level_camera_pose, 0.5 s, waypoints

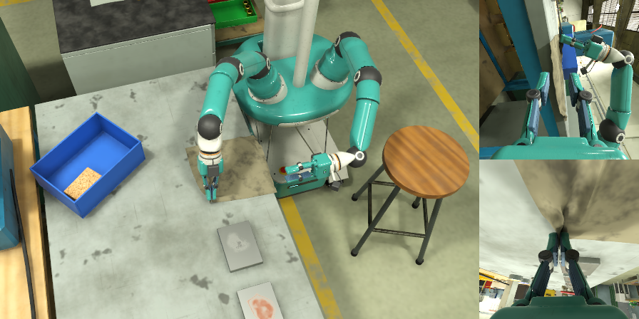R -77 1334 763, -1 90 -44, 96 13 24, 2. L 177 1354 849, -95 0 -30, -5 -98 17, 30. Camera 2222, 1 83 56, 100 -1 0
R481833441499590456596513524002 L544838462405500470495402517030

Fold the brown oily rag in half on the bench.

R482834441499590456596513524001 L541840458406500465497400509026
